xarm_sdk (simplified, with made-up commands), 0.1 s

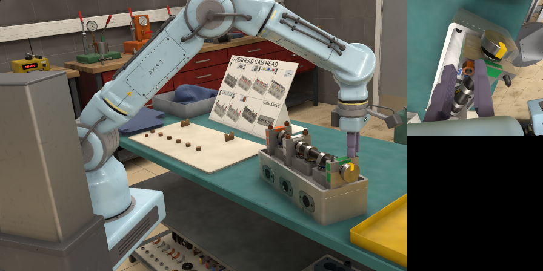R 263 -566 166, 0 0 -100, -98 19 0, 23. Base. Camera -688 -627 535, 87 39 -32, 38 -92 -9
arm.set_servo_cartesian([263.4, -565.6, 165.6, 180.0, -0.2, -100.9])
arm.set_gripper_position(275)
base.move(0.0, 0.0, 0.0)

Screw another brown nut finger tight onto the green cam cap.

arm.set_servo_cartesian([263.9, -564.7, 165.5, 180.0, -0.2, -101.0])
arm.set_gripper_position(181)
base.move(0.1, 0.2, 0.0)
